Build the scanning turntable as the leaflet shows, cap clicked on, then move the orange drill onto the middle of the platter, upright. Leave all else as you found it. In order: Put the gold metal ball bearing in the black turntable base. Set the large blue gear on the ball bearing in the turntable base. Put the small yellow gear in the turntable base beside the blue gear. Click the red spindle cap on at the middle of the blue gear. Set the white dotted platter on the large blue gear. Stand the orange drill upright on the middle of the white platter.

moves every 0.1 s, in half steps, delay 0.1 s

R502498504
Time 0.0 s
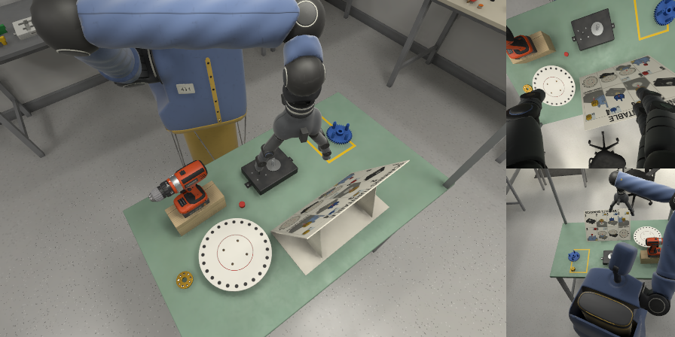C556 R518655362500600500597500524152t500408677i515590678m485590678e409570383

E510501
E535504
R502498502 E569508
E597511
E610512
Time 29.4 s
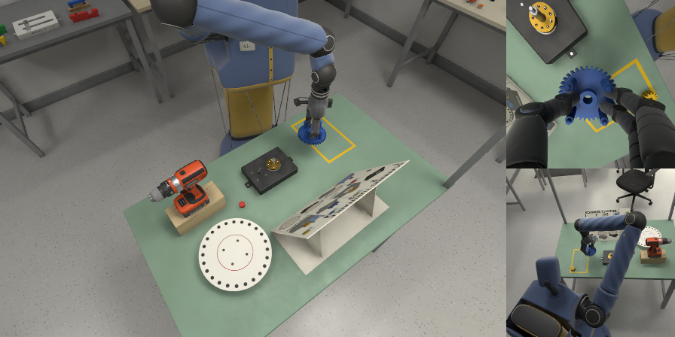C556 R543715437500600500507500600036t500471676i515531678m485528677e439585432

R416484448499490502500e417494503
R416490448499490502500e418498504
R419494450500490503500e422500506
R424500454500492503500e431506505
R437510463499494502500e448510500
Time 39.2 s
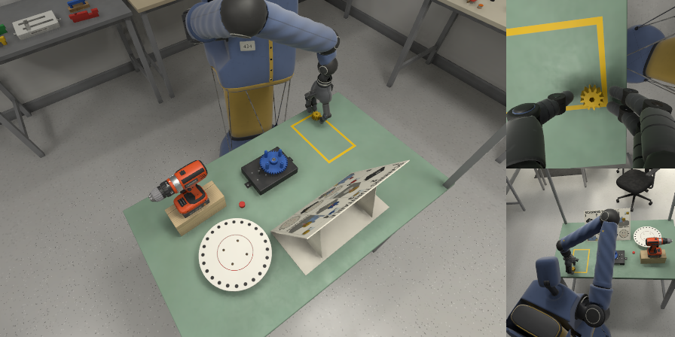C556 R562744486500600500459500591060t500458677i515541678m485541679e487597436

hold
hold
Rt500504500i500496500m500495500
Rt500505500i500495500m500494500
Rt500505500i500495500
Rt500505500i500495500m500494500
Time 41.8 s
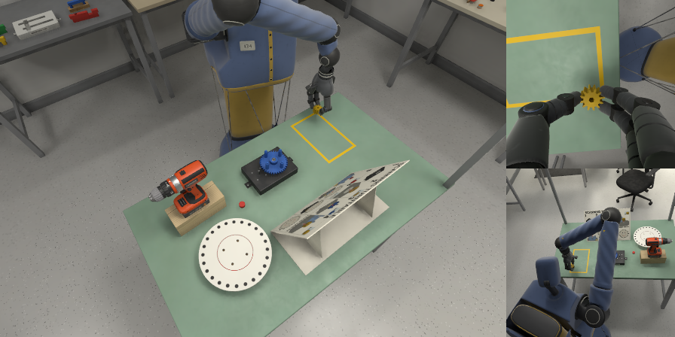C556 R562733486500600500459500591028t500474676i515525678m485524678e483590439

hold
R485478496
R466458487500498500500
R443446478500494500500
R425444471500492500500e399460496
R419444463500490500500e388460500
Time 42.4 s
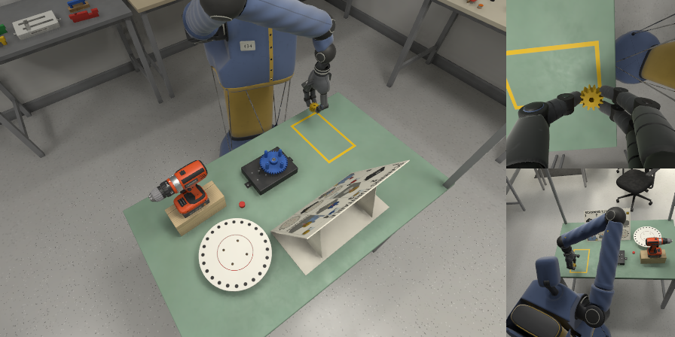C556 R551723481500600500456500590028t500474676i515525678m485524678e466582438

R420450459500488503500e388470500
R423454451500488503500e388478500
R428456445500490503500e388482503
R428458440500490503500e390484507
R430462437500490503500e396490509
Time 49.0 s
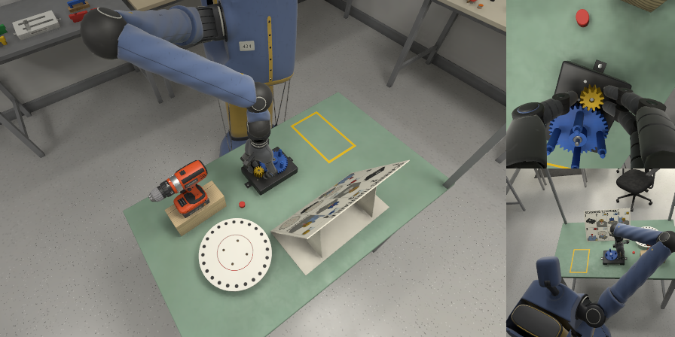C556 R495735404499600501423499564044t500466676i515532678m485533678e400602426

E468498
E435495
E406492
E391491
E396491
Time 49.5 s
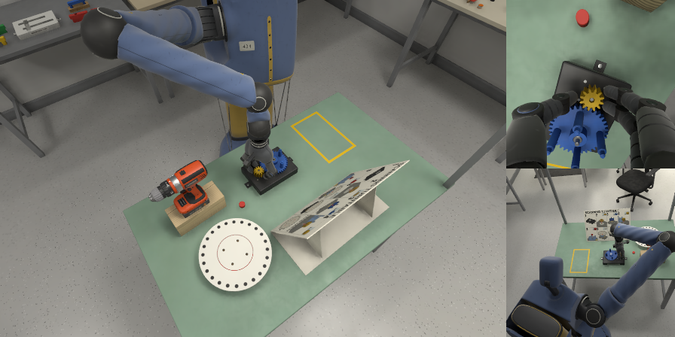C556 R495735404499600501423499564044t500466676i515532678m485533678e400602426

E420493
hold
hold
hold
hold
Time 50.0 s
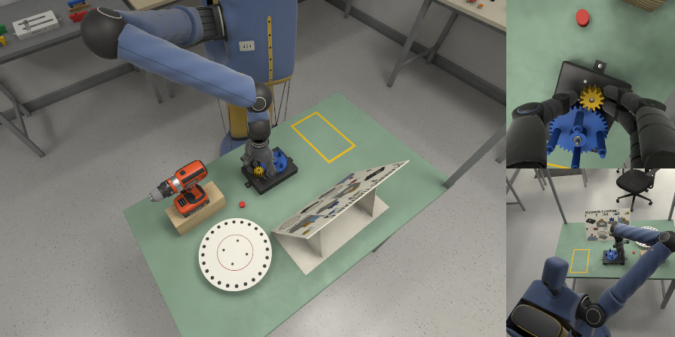C556 R495735404499600501423499564044t500466676i515532678m485533678e400602426

hold
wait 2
R502476502
R502454502e495476516
R502444502
R502444500
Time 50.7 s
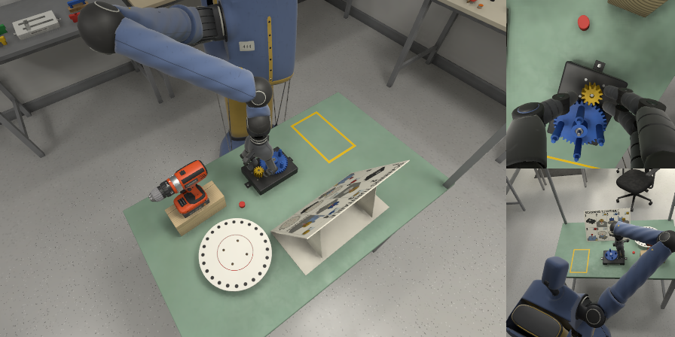C556 R495728404499600500423499564044t500466676i515532678m485533678e399597430

R511442487
R520446467500504502500t500504500i500496500m500495499
R529462436502514502500t500505500i500495500m500494499e542490495
R528484410502522502500m500494500e551506482
R505510406502524502500t500505500i500495500m500495500e538524475
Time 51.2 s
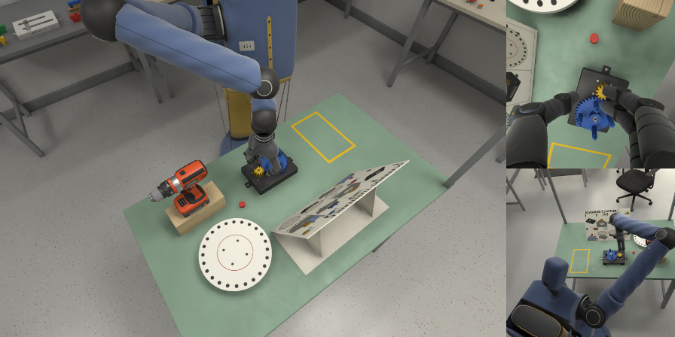C556 R500717388498600502431497572035t500470676i515528678m485528678e406593430

R474530414502524502500t500502500i500499500m500499500
R444546434502526502500t500510497i500493498m500493498
R425556455500526502500t500503499i500498499m500498499
R421562477498522502500t500509497i500493498m500493498
R430562491500518502500t500499501i500501501m500500501
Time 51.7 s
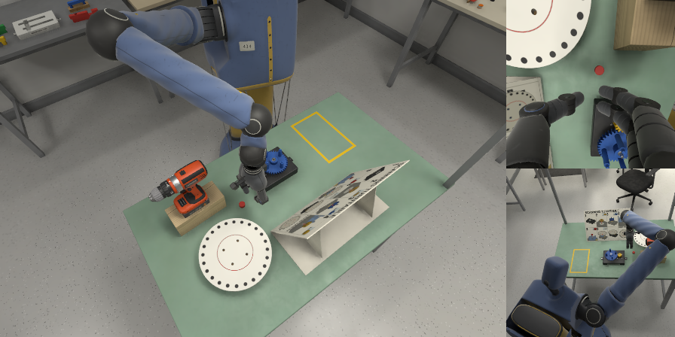C556 R483732374497600505449494586021t500479674i515522676m485522676e400604425

R456552501500512502500t500504499i500497499m500496499e465548488
R480538503t500495503i500503502m500503502e475548486
R492518505t500495502m500503501e485536489
Rt500495502
hold
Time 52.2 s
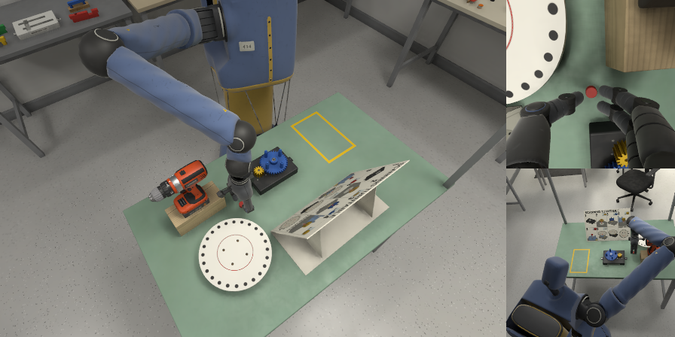C556 R478739374497600505452494587027t500475677i515524678m485524678e394613423

hold
R502498502
hold
R502500502
R502512504
R500526504
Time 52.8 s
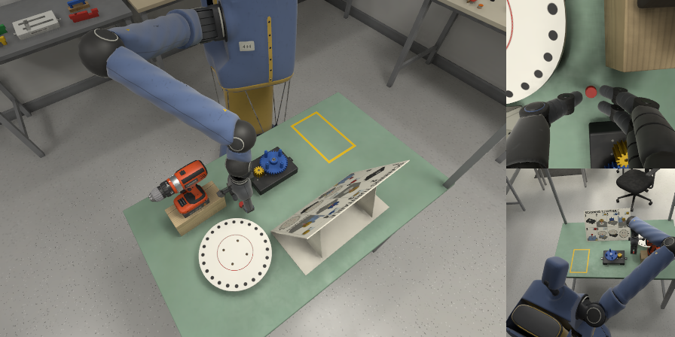C556 R478740374497600505452494587028t500474677i515524678m485524678e394614423

R500526504
R502518504
R502508504
hold
R500502504
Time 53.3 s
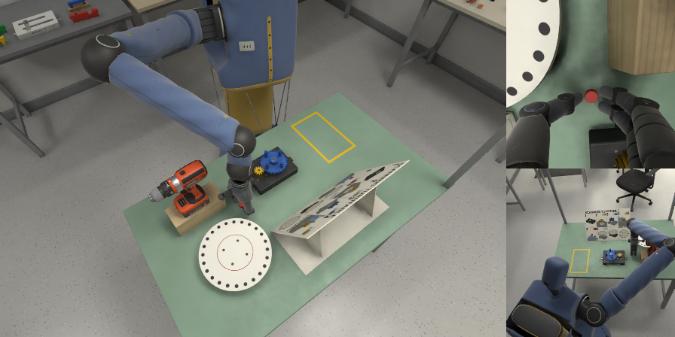C556 R478745374497600505452494588027t500475676i515524678m485524678e394617422

hold
Rt500499500
hold
Rt500503500i500495500m500496500
Rt500504501i500494500m500495500
hold
Rt500504500i500494500m500495500
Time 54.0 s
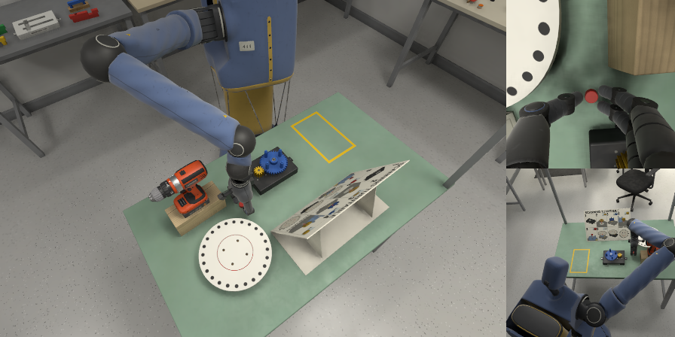C556 R478745374497600505452495587022t500477677i515520678m485521678e393617422

Rt500505500i500494500m500495500
Rt500506500i500494500m500495500
Rt500501500i500499499m500495500
Ri500500499m500495500
Rt500502499i500497499m500499500
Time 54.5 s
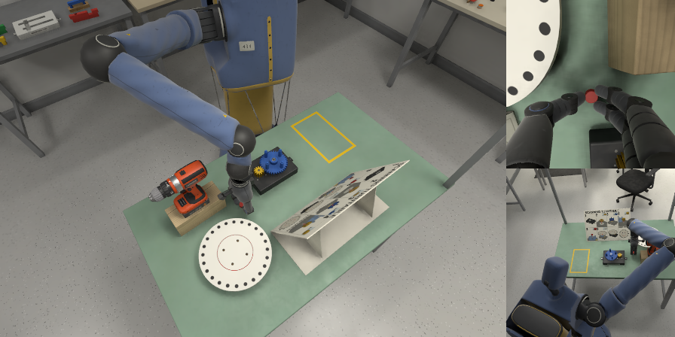C556 R478745374497600505452495587014t500479677i515517679m485515678e393617422

Rt500505499i500494499m500499499
Rt500509498i500492498m500497498
R500498504
R500490504
R500474504
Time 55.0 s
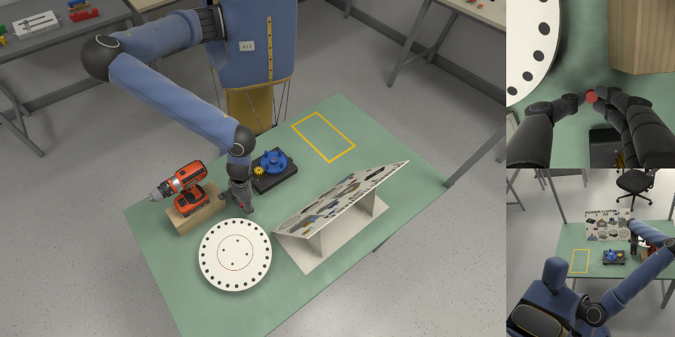C556 R478745374497600505452494587012t500481677i515516679m485515678e393616422

R500460504m500496499
R502458504
R502464502e506482506
R502478502
R502490502
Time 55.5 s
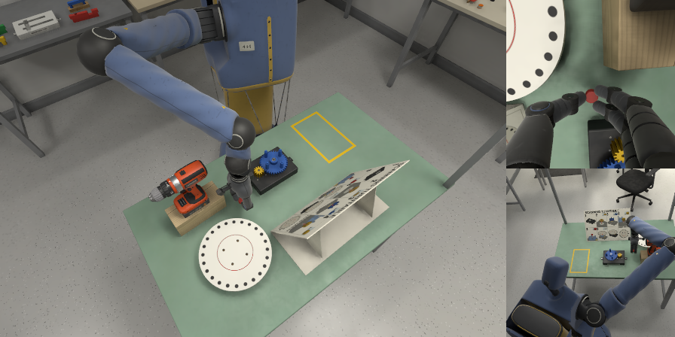C556 R478736374497600505452494587012t500481677i515516679m485515678e393611424

hold
hold
hold
R520476501
R544454503500504500500
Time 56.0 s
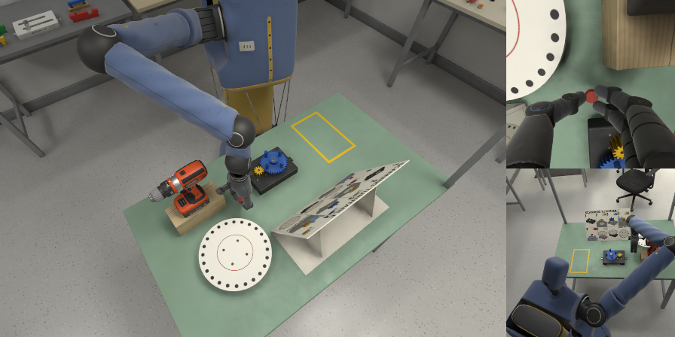C556 R479734374497600505452494587012t500481677i515516679m485515678e394610424

R569446511500512502500
R587446520500520500500
R590448536500522500500e555482494
R583450550500522500500e548478499
R576452567500524500500e538478503
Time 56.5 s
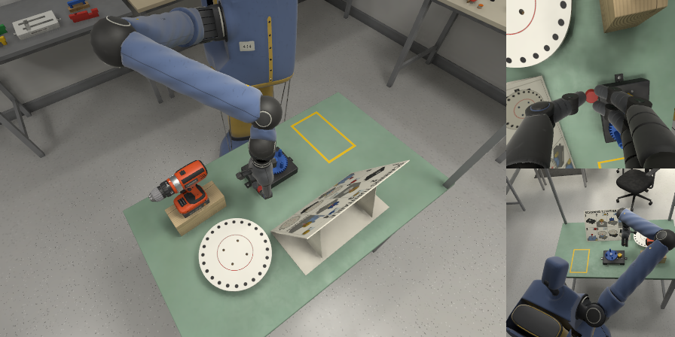C556 R503719383498600505470494595012t500481677i515516679m485515678e408604423

R562460583500524500500e531460516
R544470595500524500500e513462519
R527480604502524500500e493484510
R510498593502520498500e478504500
R497514576502516498500
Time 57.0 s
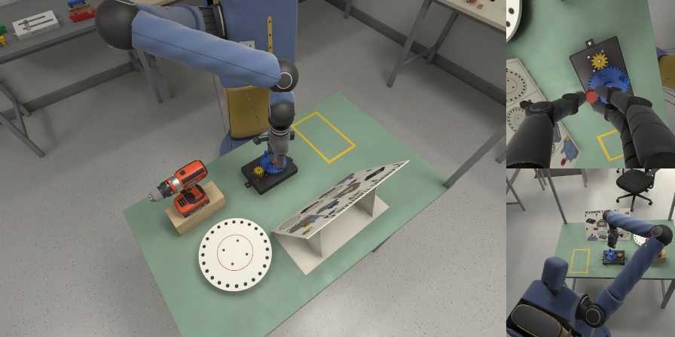C556 R511714406499600505489495599012t500481677i515516679m485515678e410596427

R492522554502510500500
R494524534502504500500
R497520520
R497514510
R500510506
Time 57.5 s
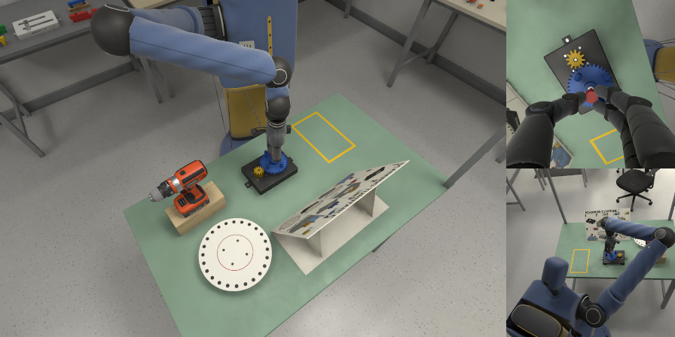C556 R510720414499600506494494600012t500481677i515516679m485515678e407600425

R500508504
hold
R502502504
hold
R502498502
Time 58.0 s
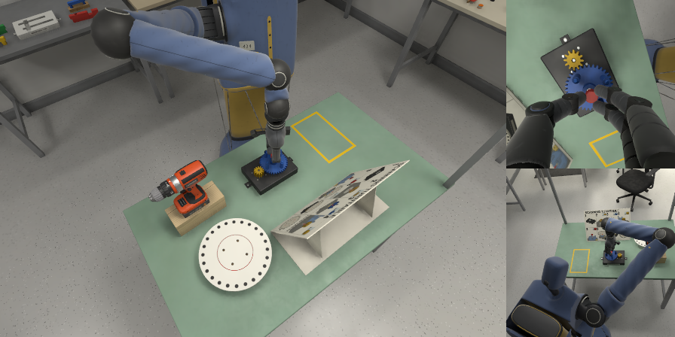C556 R509722414499600506494494600012t500481677i515516679m485515678e407601425

hold
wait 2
R500504500
R500510498
R502510500
R502506502
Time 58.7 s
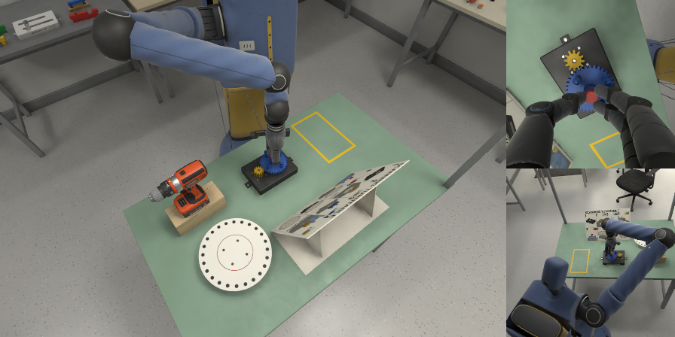C556 R509724414499600506494494600012t500481677i515516679m485515678e407603424

R502504502
R502506502
hold
R502500502
hold
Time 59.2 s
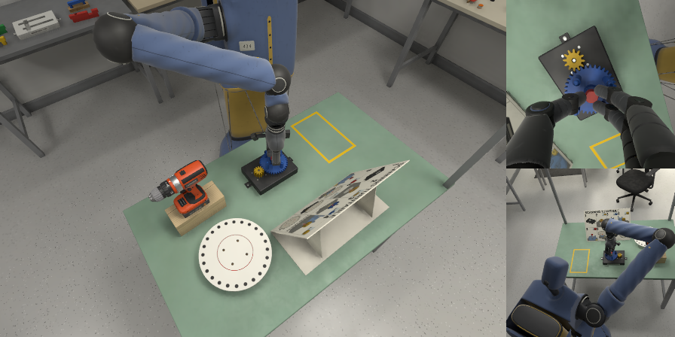C556 R509725414499600506494494600012t500481677i515516679m485515678e408604424

Ri500494498m500495498
hold
hold
R502502502t500512495i500489496m500491496
R502506500t500520491i500483493m500485493
R500508500t500525488i500479491m500481492
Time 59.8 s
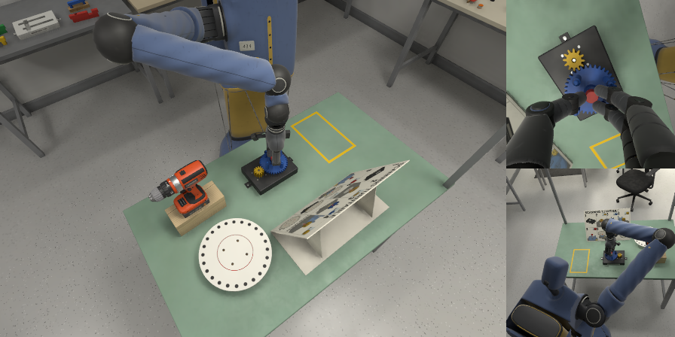C556 R509725414499600506494494600010t500482676i515516679m485514677e408604423

R500510502m500482492
Rt500523489i500479491m500482492e500506498
hold
R500500502
R500494502
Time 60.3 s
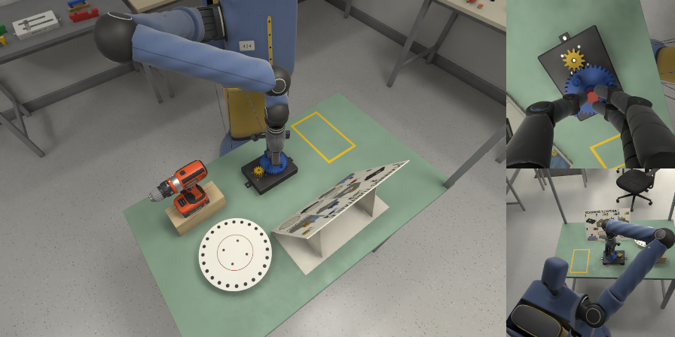C556 R509725414499600506494494600008t500484676i515514678m485513677e408604424

hold
R502498502t500517493i500485494m500483493
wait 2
Rt500508497i500492497m500491496
Rt500500499i500500499m500500499
Rt500498500i500502500m500502500
Rt500497500i500503500m500503500
Rt500497500i500504500m500504500
Rt500497500
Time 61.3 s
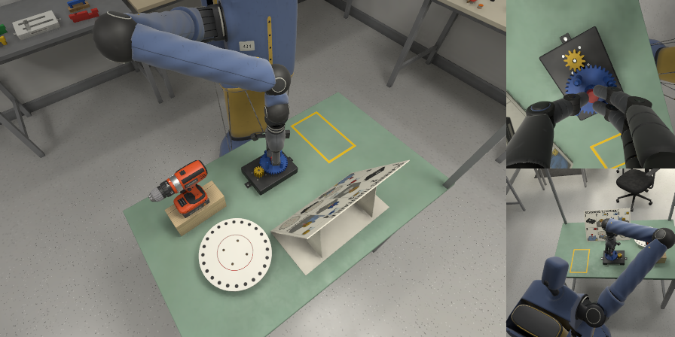C556 R509725414499600506494494600007t500485675i515514677m485515677e408603424

hold
Ri500503501m500502500
Rm500501500
Ri500502501
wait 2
R500478502
R500456500i500499500
